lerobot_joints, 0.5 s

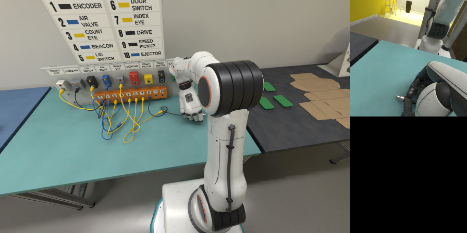R joints -5 20 98 -53 118 160, 489 -66 852, 10 -38 -92, -99 6 -13, 0, tips 24 50 155, 26 80 158, 9 61 105, -14 57 94, -31 56 84. Torso joints 346. Base. Head -8 49. Camera 19 146 1410, 65 -9 -75, -14 -99 0
{"j1.pos": -4.7, "j2.pos": 19.7, "j3.pos": 97.7, "j4.pos": -52.8, "j5.pos": 117.7, "j6.pos": 159.9, "grip.pos": 0, "thumb_x.pos": 24.1, "thumb_y.pos": 50.0, "thumb_z.pos": 155.2, "index_x.pos": 25.7, "index_y.pos": 80.0, "index_z.pos": 158.0, "middle_x.pos": 8.7, "middle_y.pos": 61.3, "middle_z.pos": 105.2, "ring_x.pos": -14.1, "ring_y.pos": 57.3, "ring_z.pos": 93.9, "little_x.pos": -30.5, "little_y.pos": 55.9, "little_z.pos": 84.4, "t1.pos": 346.4, "forward.pos": 0.0, "left.pos": 0.0, "turn_left.pos": 0.0, "pan.pos": -7.8, "tilt.pos": 48.6}

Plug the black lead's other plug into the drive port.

{"j1.pos": -4.7, "j2.pos": 19.9, "j3.pos": 97.7, "j4.pos": -52.7, "j5.pos": 117.5, "j6.pos": 160.0, "grip.pos": 0, "thumb_x.pos": 25.3, "thumb_y.pos": 59.3, "thumb_z.pos": 149.8, "index_x.pos": 27.0, "index_y.pos": 71.9, "index_z.pos": 153.2, "middle_x.pos": 8.8, "middle_y.pos": 61.5, "middle_z.pos": 96.7, "ring_x.pos": -14.0, "ring_y.pos": 57.2, "ring_z.pos": 86.6, "little_x.pos": -28.9, "little_y.pos": 57.0, "little_z.pos": 77.2, "t1.pos": 346.3, "forward.pos": 0.1, "left.pos": 0.0, "turn_left.pos": 0.0, "pan.pos": -7.6, "tilt.pos": 48.6}
